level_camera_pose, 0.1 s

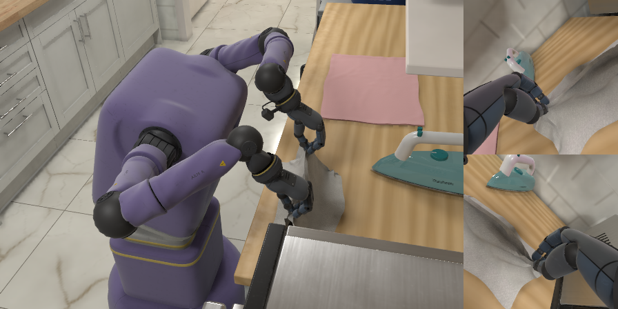R 88 733 759, -1 100 1, 97 1 -23, 0, tips 17 36 104, 26 47 106, 7 47 106. L 145 730 975, -1 100 0, -97 -1 23, 0, tips 18 -38 104, 26 -48 106, 7 -48 106. Camera 1730, -4 61 79, 100 6 0
R522683440499600501597501477000t500500500i500500500m500500500 L536683494499600500403499523000t500500500i500500500m500500500

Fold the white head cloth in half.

R512675444494600502597506477000t501510496i500492497m500497499 L526674498494600502403494523000t503476487i500518490m500509496
